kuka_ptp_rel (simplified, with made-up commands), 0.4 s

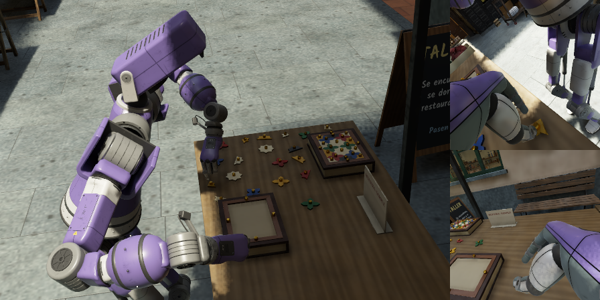R joints 162 125 -129 116 -70 70 -172, 335 -346 212, -5 71 -70, 100 6 0, 15, tips 15 26 124, 15 68 125, 6 44 74, -10 40 66. L joints 121 90 -138 133 103 -47 -76, 222 231 51, 0 0 -100, 19 98 0, 13, tips 15 -27 125, 15 -67 125, 6 -43 74, -10 -40 66. Torso joints 474. Base. Camera 438 -1413 1135, -8 85 -51, 100 4 -9

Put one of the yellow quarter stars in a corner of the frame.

R: GRIP(14.4)
L: PTP_REL {A1 -1.33, A2 -1.47, A3 -0.67, A4 -1.12, A5 0.07, A6 2.12, A7 -0.87}
L: GRIP(12.4)
